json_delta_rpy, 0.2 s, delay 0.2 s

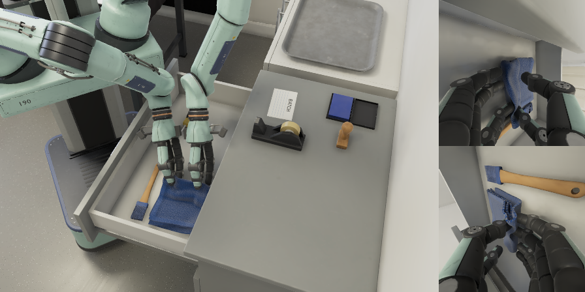R 506 138 53, 71 -18 -68, -52 52 -68, 0, tips 0 -10 176, 15 15 176, -15 10 178. L 560 208 66, 65 -28 -71, 52 -52 68, 36, tips 0 30 177, 15 -29 178, -15 -28 178. Camera 1215 -55 1094, -56 28 -78, 44 90 0

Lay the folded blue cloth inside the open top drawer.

{"left": {"position": {"x": -11.6, "y": 11.6, "z": 19.7}, "grip": 0.21, "middle": {"middle_x": 0.0, "middle_y": 1.2, "middle_z": -0.3}}}
